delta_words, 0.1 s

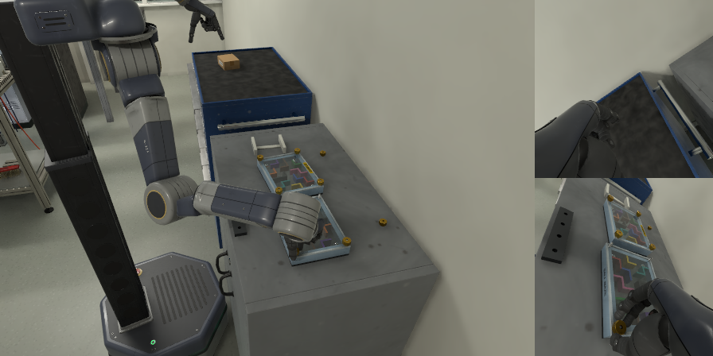R 62 592 522, 0 100 0, 26 0 97, 16, tips 15 31 125, 23 63 125, 6 61 125, -10 41 65, -21 39 59. L -221 341 1308, 0 100 0, -94 0 -33, 71, tips 15 12 123, 15 -104 124, 6 -44 74, -10 -41 66, -21 -39 60. Base. Camera 643, 0 60 80, 100 0 0

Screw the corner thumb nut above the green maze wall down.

R right 0 close 3t500502499i501499500m500498499r500500500l500500500 L close 1t500500501i500498500m500500500r500500500l500500500 B500500500
